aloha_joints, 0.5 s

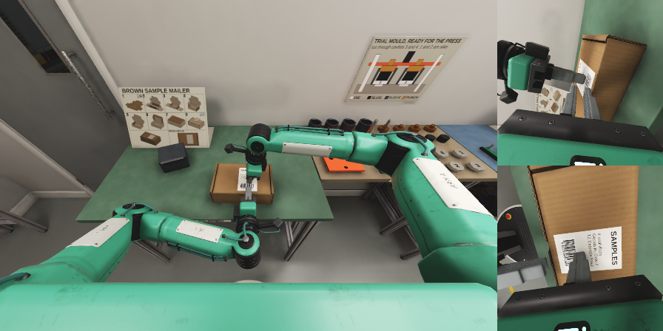R joints 79 24 -90 103 81 -80 -11, 527 -3 88, -1 14 -99, 100 1 -1, 0. L joints 46 19 -97 126 -35 -106 -4, 461 0 101, 97 -1 -22, -22 -1 -97, 13. Torso joints 684. Base. Head 0 48. Camera 134 0 613, 67 0 -74, 0 -100 0
[0.795, 0.331, -1.688, 2.193, -0.619, -1.858, -0.068, 0.12, 1.384, 0.412, -1.576, 1.795, 1.415, -1.394, -0.193, 0.00, 0.684, 0.000, 0.000, 0.000, 0.000, 0.837]

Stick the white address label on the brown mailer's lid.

[0.796, 0.331, -1.688, 2.192, -0.618, -1.858, -0.068, 0.12, 1.410, 0.416, -1.571, 1.794, 1.448, -1.404, -0.203, 0.00, 0.684, 0.000, 0.000, 0.000, 0.001, 0.837]
